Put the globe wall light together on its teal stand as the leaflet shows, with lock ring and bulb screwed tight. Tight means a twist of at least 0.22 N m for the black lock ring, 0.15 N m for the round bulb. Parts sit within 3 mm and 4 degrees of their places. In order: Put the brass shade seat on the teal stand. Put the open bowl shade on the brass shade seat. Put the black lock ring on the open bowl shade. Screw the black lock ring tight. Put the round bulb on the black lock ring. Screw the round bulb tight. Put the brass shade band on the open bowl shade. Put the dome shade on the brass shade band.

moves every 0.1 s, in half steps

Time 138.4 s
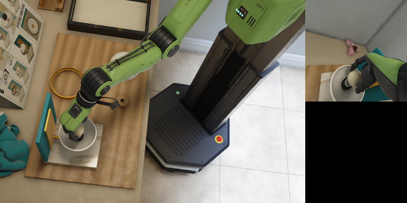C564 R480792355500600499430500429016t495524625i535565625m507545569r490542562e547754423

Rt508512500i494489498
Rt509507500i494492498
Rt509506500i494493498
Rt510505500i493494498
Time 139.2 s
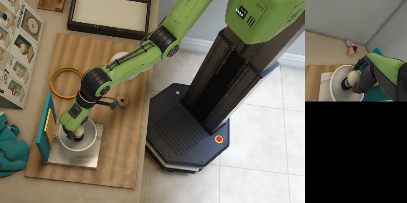C564 R479793355500600499430500429022t506520625i524569626m507545569r490542562e547754423

Rt512509498i492492498
Rt510510498i494492498
Rt505499500i496502500
Rt503496500i498505500
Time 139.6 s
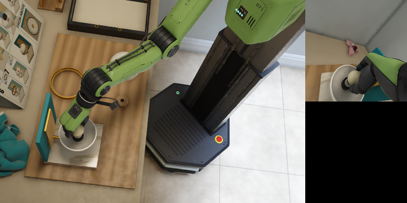C564 R479793355500600499430500429026t514517625i515571626m507545569r490542562e547754423

Rt502495500i500506500
Rt497497500i504503500
Rt488501500i511499500
Rt482506500i517495500
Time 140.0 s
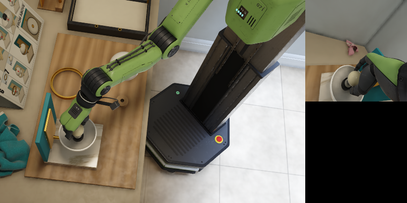C564 R480792355500600499430500429030t507514625i523574626m507545569r490542562e547754423

Rt482509500i516492500
Rt491509500i509492500
Rt500510500i500491499
Rt507511500i495489498
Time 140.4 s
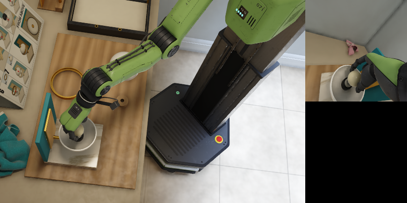C564 R480792355500600499430500429015t495525625i535564625m507545569r490542562e547754423

Rt508511500i494490498
R500500500t509506500i494492498
Rt509505500i493493498
Rt511505500i492494498
